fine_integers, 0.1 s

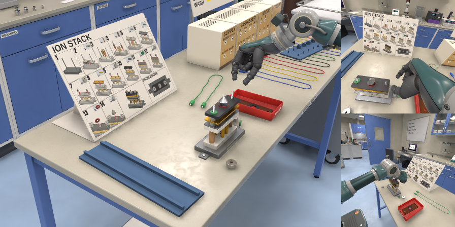R 427 -461 174, 19 44 -88, 93 -38 2, 12, tips 15 28 125, 15 65 126, 6 43 74, -10 40 66, -21 39 59. Base. Camera 167 528 636, 38 -78 -50, -90 -44 0
42738,-46128,17372,-23253,-15741,-6130,1157,1516,2789,12468,1509,6545,12563,647,4348,7439,-1003,4014,6627,-2101,3907,5946,0,0,0

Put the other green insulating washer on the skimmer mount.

42462,-47745,16477,-23630,-18237,-3075,1154,1525,2863,12445,1492,6517,12528,643,4350,7464,-1010,4000,6619,-2138,3914,5932,-5,-7,1
